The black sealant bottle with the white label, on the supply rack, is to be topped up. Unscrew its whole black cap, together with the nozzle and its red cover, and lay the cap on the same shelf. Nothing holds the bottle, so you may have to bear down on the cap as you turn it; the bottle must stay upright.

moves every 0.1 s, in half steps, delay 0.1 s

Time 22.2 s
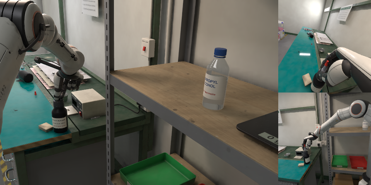C521 R412609522468594511498488599009t526554674i533586677m509583674r486561580l469559573e437514387

R496558489490484487500
R496558489492488491500
R497558487
hold
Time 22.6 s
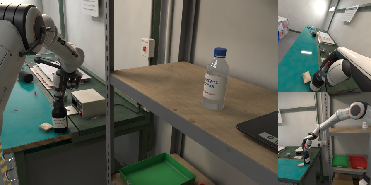C521 R412609522472596508490489599008t527555673i533586677m509583674r486561580l469559573e437516389

hold
R497562487494492492500
R496564486492484485500
R496564486490488490500
hold
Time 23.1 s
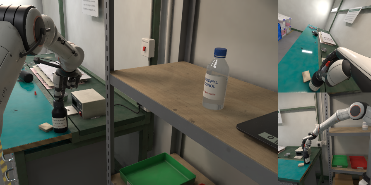C521 R412609522478597505483491598007t528556673i533586677m509582674r486561580l469559573e437517389

hold
R497566487492490491500
R496568486492482485500
R497568485492486488500
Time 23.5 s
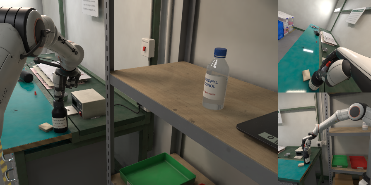C521 R412609522481598504478491597007t529556673i533586677m509582674r486561580l469559573e436519390

hold
hold
R499568486494488492500
R497570485495480488500
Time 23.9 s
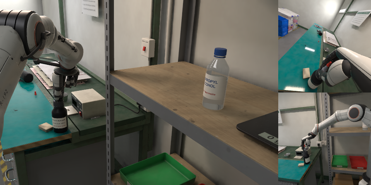C521 R412609522485599503471492595006t530557673i534587677m509582674r486561580l469559573e436519391

R497570485492486491500
hold
hold
R500570484494488492500
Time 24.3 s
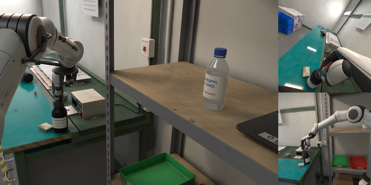C521 R412609522488599503466493594006t531557673i533587677m508581674r486561580l469559573e436521391

R499570486493480486500
R499570486492486488500
hold
hold
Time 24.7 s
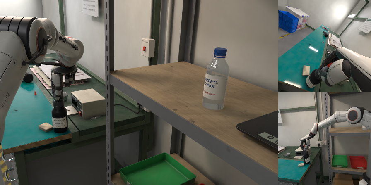C521 R412609522492600503458494591006t532557673i533587677m508580674r486561580l469559573e436522392

R500570484491488495500
R501570486491480492500
R501570486491484492500
R500570484
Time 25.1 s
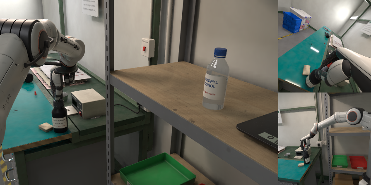C521 R412609522493600503452494587005t533557673i533587677m508579674r486561580l469559573e437525394

hold
hold
R501570486491488495500
R501570486492478494500
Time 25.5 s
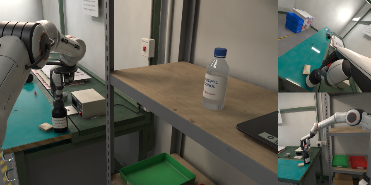C521 R412609523493600503447494584005t533557673i533587677m508579674r486561580l469559573e437526394

hold
hold
R501570486491496495500
hold
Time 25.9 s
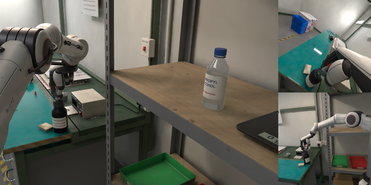C521 R412609523493600503444494582005t534557673i533587677m508578674r486561580l469559573e438529395

hold
R501570486492488494500
R501570486494478492500
hold
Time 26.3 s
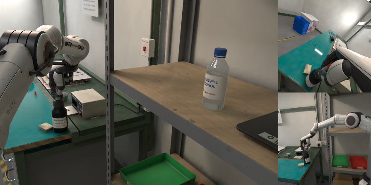C521 R412609523494600503438494578004t534557673i532587677m508578674r486561580l469559573e439531396

hold
hold
R501570486494486492500
R503570487495478491500
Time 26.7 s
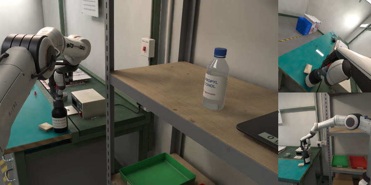C521 R412609523494600503435494575004t535557673i532587677m508577674r486561580l469559573e439533397

R501570486494482492500
hold
hold
R501570486494488492500
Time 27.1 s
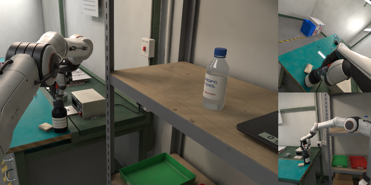C521 R412609523494600504430493571004t535557673i532588677m508577674r486561580l469559573e440537398

R502570488495480491500
R502570488495482491500
hold
hold
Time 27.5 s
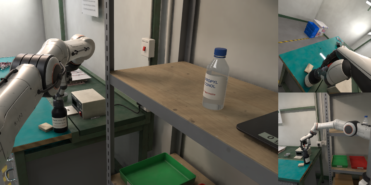C521 R412609523494600504424493565003t536558673i532588677m508577673r486561580l469559573e440545400

R503570487496488489500
R503570487500480487500
R503570487500484487500
hold
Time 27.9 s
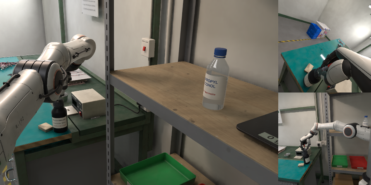C521 R412609524495600507419491558003t536558672i532589677m508577674r486561580l469559573e441547401

hold
hold
hold
hold
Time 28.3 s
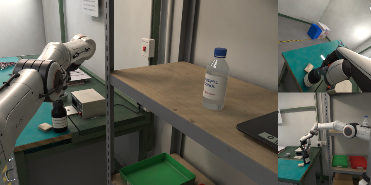C521 R412609523495600507419491558003t535558672i533589677m508578674r486561580l469559573e441548401

R505570488499488489500
R505570488503480487500
R503570490501486486500
hold
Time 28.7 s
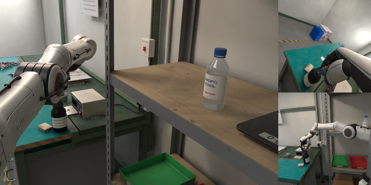C521 R412609523495599511414490551003t535559672i533589677m508578674r486561580l469559573e441549401

hold
hold
R506562492489508491500
R502554494484520492500
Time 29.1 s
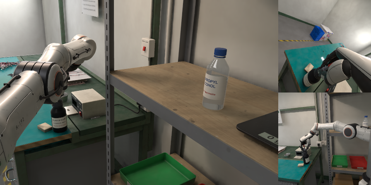C521 R411609523495599509416491553003t535559672i533589677m508578674r486561580l469559573e441550401

R499542494484526494500
R497530495485530496500t494510497i499488498m500497499
R495518493488534495500t498504499i499497500m500499500
R492508494493534496500t501501499i499502500m501500500
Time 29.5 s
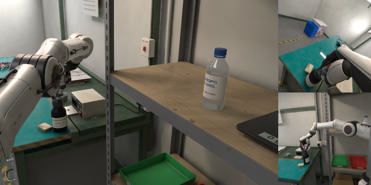C521 R411609523495600500431496572005t533556674i534587678m508579674r486561580l469559573e439540399

R494498492494534498500t501501499i499503500m500501500
R495488493497536500500t501500499i500504500m500502500
R498484496500536503500t500500499i500503500m500502500
R500482497501536506500t498493501i500506500m500508501r500499502l500499502
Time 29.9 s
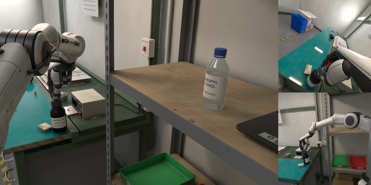C521 R410607523493600499452498588011t535555673i533592678m508582675r486562580l469559573e436526394

R504490498500534510500t492484502i500508500m501515502r500500505l500500504
R505496497499532514500t489483503i500505500m501517503r500499506l500499505
R508498496499530517500t491489502i501501500m501509502r500499504l502496506
R508498496502528520500i501498500m500501501r500496506l502496505
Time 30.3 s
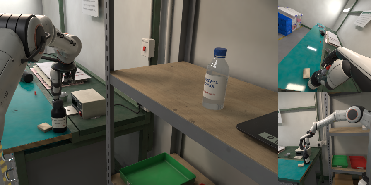C521 R410606523480598501478495597040t523537676i534598678m509599678r486560587l470556579e436519391

R508500494503528521500t498499500r500497505l501498504
R508498494503528521500r500498505l500501504
R507498495503524518500l500500502
R505500494503520513500r500500503l500500502
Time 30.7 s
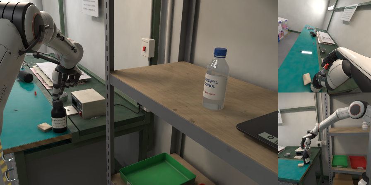C521 R410606522467594508499491600039t522537676i534597678m509597678r486557592l470555584e437513387

R504500495502512507500
R500500497500504503500
R501500498t499499500
hold
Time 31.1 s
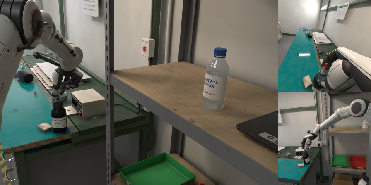C521 R410606522465593510503491600039t522536676i534597678m509597678r486557594l469555585e437512386

Rt499501500i500498500m500497500
Rt500503500i500496500m500495500
R501502498t500506500i500496500m500495500
Rt500508500i500496500m500495500
Rt500503500i500496500m500495500
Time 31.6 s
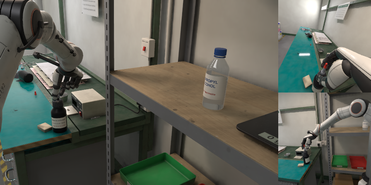C521 R410606522465593510503491600030t522540676i534593678m509592678r486557594l469555585e437513387

R501498496t500502500i500496500
Rt500502500i500496500
Rt500504499i499498499m500498499r500500499l501500499
Rt500500501i500499500m500499500r499500500l501500500
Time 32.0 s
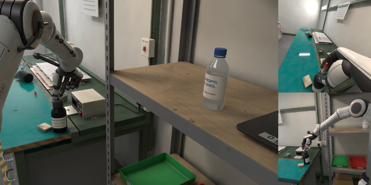C521 R410606522465593510503491600022t522544676i534588678m509587678r486557594l469555585e437512386

Rt500501500i500499500m500499500
Rt501507498i499496499m500496498r500501497l500501498
Rt500502500i499500500m500499500r501500500l500501500
Rt499498501i500501501m500502501r500500501l500500501
R503506497t499496501i501503501m500502501
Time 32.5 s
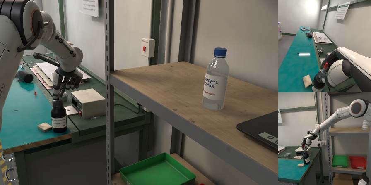C521 R410606522465593510503491600016t522548676i533586677m509586677r486557593l470556584e437512386

R501516496t500499500i501501500
R502524494
R502526491
R502534491
